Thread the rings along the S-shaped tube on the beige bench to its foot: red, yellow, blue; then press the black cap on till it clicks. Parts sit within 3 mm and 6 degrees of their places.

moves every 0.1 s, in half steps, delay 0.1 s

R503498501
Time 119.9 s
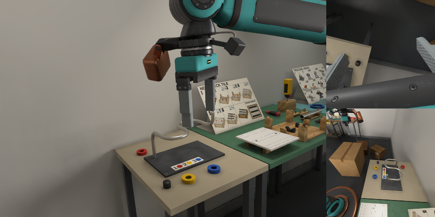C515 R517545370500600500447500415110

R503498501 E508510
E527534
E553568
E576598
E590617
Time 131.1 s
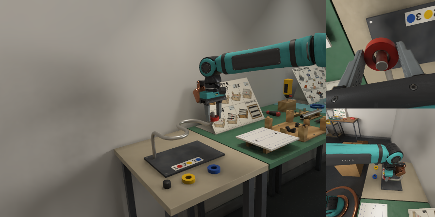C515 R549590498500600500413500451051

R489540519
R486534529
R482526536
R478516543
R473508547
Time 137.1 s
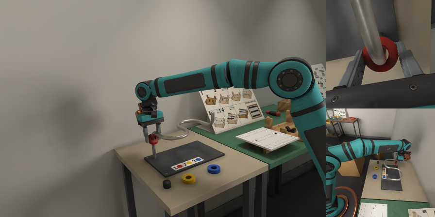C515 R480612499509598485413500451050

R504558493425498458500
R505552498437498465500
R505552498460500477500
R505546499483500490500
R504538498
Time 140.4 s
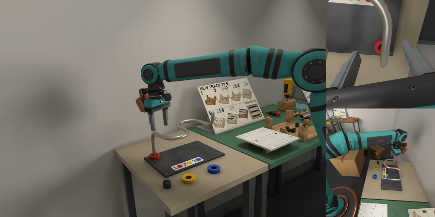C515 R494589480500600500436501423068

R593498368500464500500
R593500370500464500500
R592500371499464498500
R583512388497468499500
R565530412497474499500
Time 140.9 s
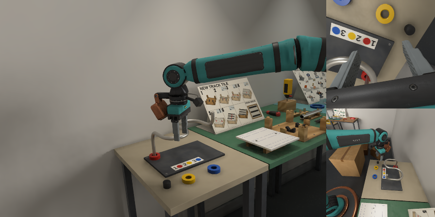C515 R516590450500600501462501407068

R536560452498480501500
R507590491498482501500
R491606516499486498500
R483604526499490498500
R485586521
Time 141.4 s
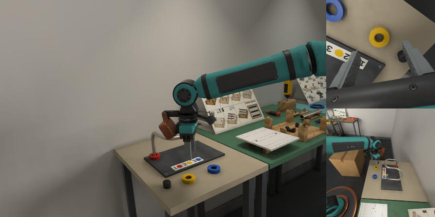C515 R516611449501600500473501404068

R492566515
R498548507
R501532502
R500520500
R502512499
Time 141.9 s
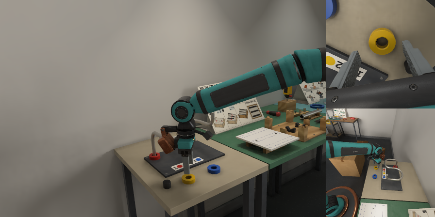C515 R515620450500600500474501404068

R502508499
hold
hold
hold
R500508500
R499520498
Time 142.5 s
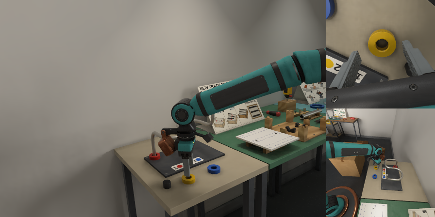C515 R515622450500600500474501404068

R499534498
R501538498
R502536499
R502528499
R502520499
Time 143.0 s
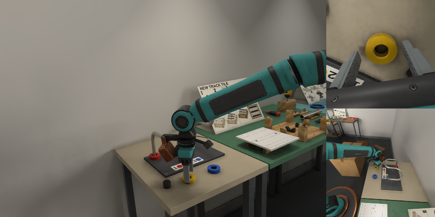C515 R515629450500600500474501404068

R502512499
R502506499
R502502499501500502479
hold
hold
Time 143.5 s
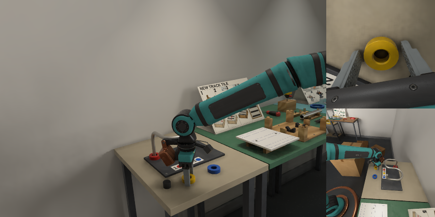C515 R515632450500600501474501404051

hold
R502496499
R502486499
R501472498
R501450498
R499428496500502500500
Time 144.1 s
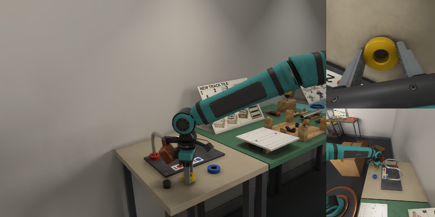C515 R515626450500600501473501404051

R495396491500506500500
R492370486498514501500
R491352482498524501500
R490346482500532500500
R497344492499538498500
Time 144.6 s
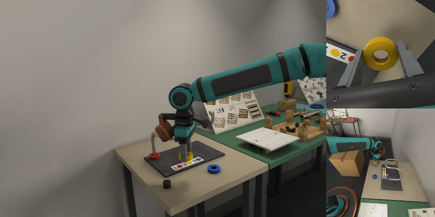C515 R512597447499600501458500409051

R508346508499540498500
R530364539500542500500
R552388569500542500500
R574424600500542500500
R586458618500542500500
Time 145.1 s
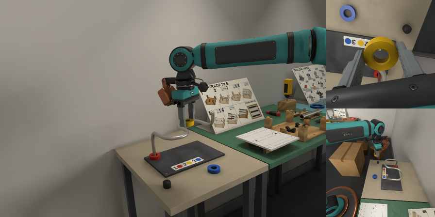C515 R522571459499600500432499427051

R593482626502542499500
R595494629501540499500
R592498625501534498500
R588500618501528498500
R575502600501518498500
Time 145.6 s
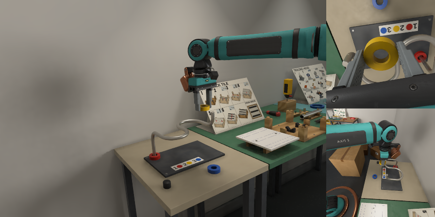C515 R540570484499600499415499447051

R560504581503510499500
R544510556503504499500
R529516538
R516518521
R508516509
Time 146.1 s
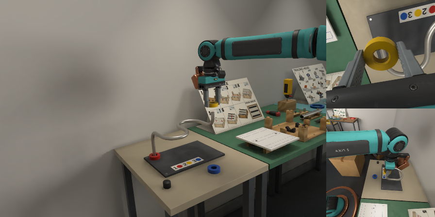C515 R549573497500600500413500451051

R503512502
R503508499
R503504499
hold
hold
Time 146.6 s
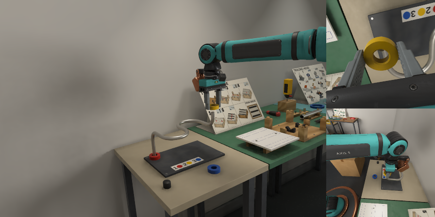C515 R549575498500600500413500451051

R501498498
hold
R501500498
R501508498
R501518498
R501526498
R500530500
R500532500
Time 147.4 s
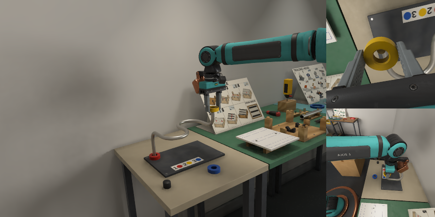C515 R549579498500600500413500451051

R501532498
R501534498
R501534498
R499540502
R497542505
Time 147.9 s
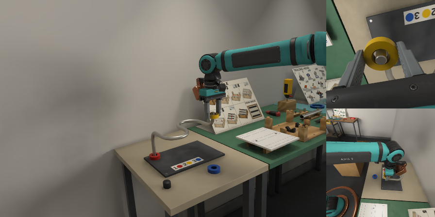C515 R549587498500600500413500451051

R495542513
R491540520
R486534529
R479530537
R475518543
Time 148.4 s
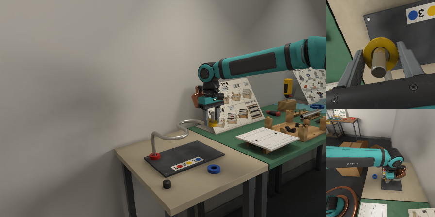C515 R547596502500600500413500451051

R474506545
R473502551
R471498555
R472498553500490500500
R471498550500474500500
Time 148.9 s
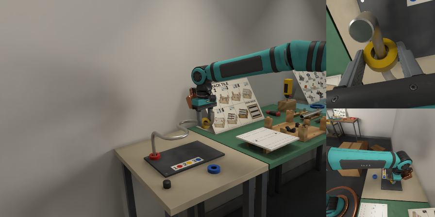C515 R540598514500600500413500450050

R467496548500442500500
R461496546500410500500
R453496539502386501500
R446496530501376501500
R440496516500372500500
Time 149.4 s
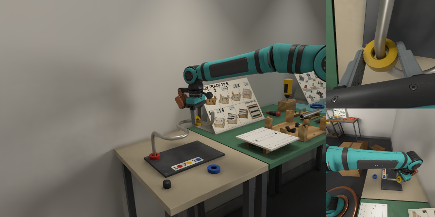C515 R532598524500600500456500410050

R436496507502372499500
R436496492502372500500
R439496479500372500500
R444496467500372500500
R450496456500372500500
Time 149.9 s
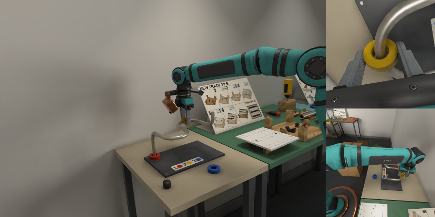C515 R518598524500600500552500415050

R460498447500372500500
R468498440500372500500
R484498436500372500500
R495498434498376501500
R506498437498388500500
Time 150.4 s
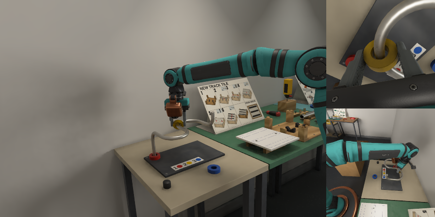C515 R510598510499600500600501508050

R514498443500408500500
R523498444500442500500
R529498445
R532498447500506500500
R529498447500530500500
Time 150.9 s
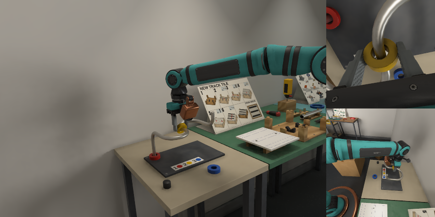C515 R515598498499600500588501547050

R525498445500564500500
R520498441498594499500
R510498438498614499500
R500498437498620500500
R487498438500622500500
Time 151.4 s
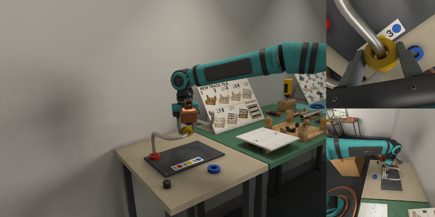C515 R518598486500600500599500488050

R475498442500622500500
R465498450500622500500
R455498455501622502500
R449498466501622501500
R443498474501620503500
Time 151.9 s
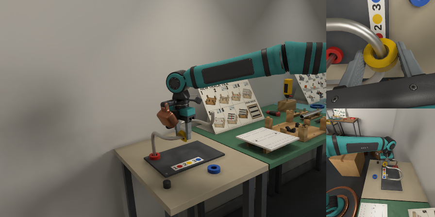C515 R511598475500600500548500412050

R440498488499622502500
R437496499500624502500
R440496515500628500500
R441496524500628500500
R451496534500616500500
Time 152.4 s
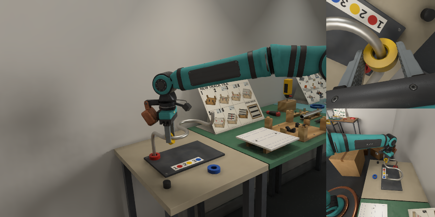C515 R497598474500600500454500411050

R460496538501598502500
R468496544501566501500
R470496551502534501500
R469498556500512500500
R470498556
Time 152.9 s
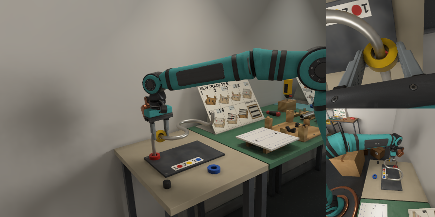C515 R488598484500600500413500450050

R471498555
R473500552
R475508548
R479520541
R485532531
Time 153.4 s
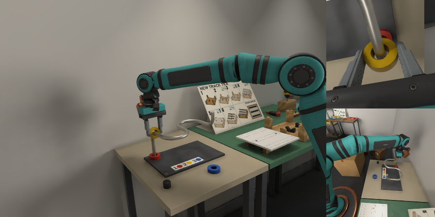C515 R481600496501600499413500451050

R489540524
R497544514500500500500
R502550505495500497500
R503556499476500486500
R505560496448500471500
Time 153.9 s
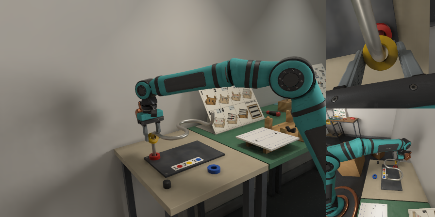C515 R480610499503600495413500451050

R504558493432500462500
R502550497430500461500
R504540497446500470500
R504532497469500482500
R504522497486500492500
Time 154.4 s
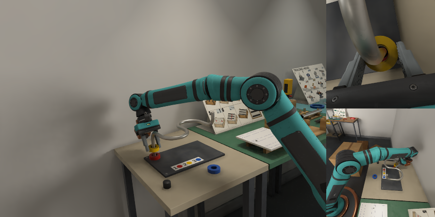C515 R480621499525586456413500451050

R502514497
R501510498
hold
hold
hold
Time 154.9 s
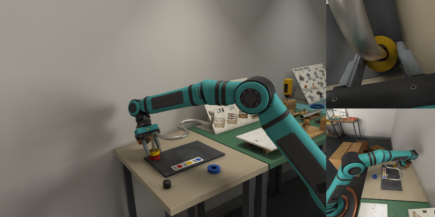C515 R480624499527584453413500451050

R503498499500500500518
hold
hold
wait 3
R498486503
R494474510503500502500
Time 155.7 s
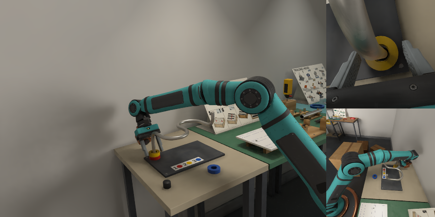C515 R480624499527584453413500451068

R490454522511500509500
R485432531523500515500
R484400537538500521500
R482372536549500527500
R487350527556500531500
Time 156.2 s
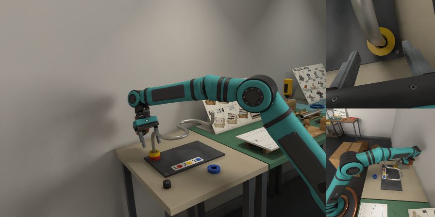C515 R477610505519593467413500451068

R493342517558500532500
R513340498544502524500
R537350479528504516500
R571380455512508507500
R600416434505510503500
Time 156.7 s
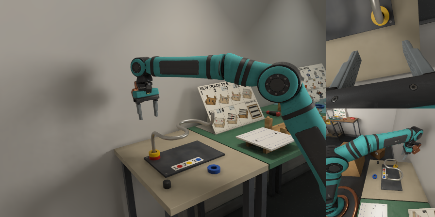C515 R481574504500600499412500453068

R624452416502512501500
R634482409500512500500
R636506408500514500500
R634526410500514500500
R628550416500514500500
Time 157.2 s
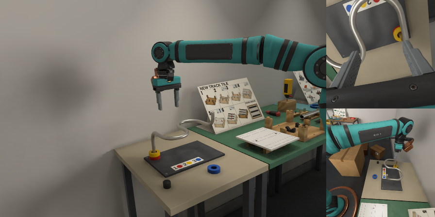C515 R509571485499600500407500462068

R619572421500514500500
R603598432499514497500
R589616440499512497500
R576628449500510500500
R568630456500510500500
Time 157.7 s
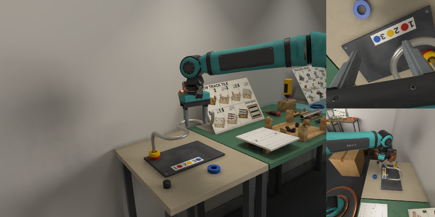C515 R530590471500600500404500471068

R556618464
R545604473500504500500
R529582483
R520562489
R510542494
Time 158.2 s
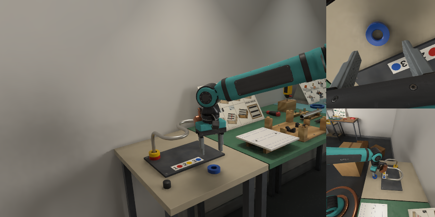C515 R541615465500600500403500475068

R505530495
R502518499
R502512499
hold
hold
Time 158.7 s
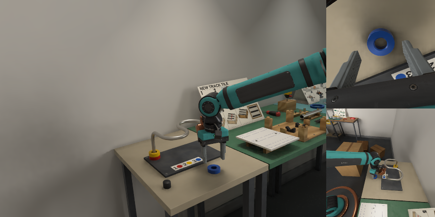C515 R542621464500600500403500475068

hold
R502510499
R502524499
R502536501
R500540500
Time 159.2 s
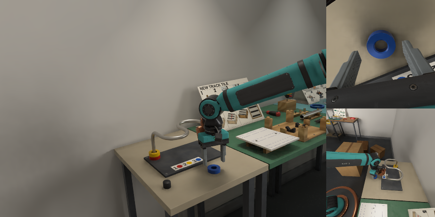C515 R542626464500600500403500475068

R500536500
R502528499
R502518499
R502512499
hold
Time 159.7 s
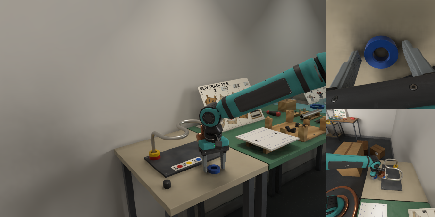C515 R542631464500600500403500475068

R502502501500500500479
hold
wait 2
R501496498
R501486498
R501474498
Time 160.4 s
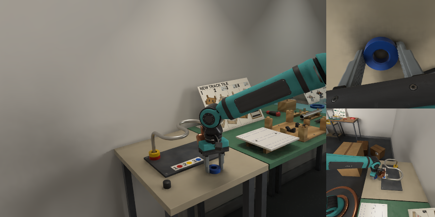C515 R542631464500600500403500475050

R502450499
R502428499
R502394501500496500500
R502368501500492500500
R502348501500488500500
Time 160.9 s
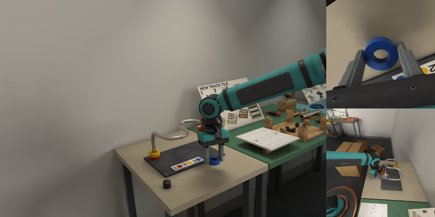C515 R542617464500600500404500473050

R502340501500484500500
R501340504500482500500
R504344514500480500500
R512366543499482497500
R520392575499482497500
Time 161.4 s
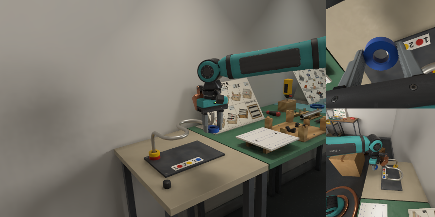C515 R542582466499600501408500461050

R525432607498484499500
R528466625500486500500
R528488619500490500500
R525498599503494499500
R519508570503496499500
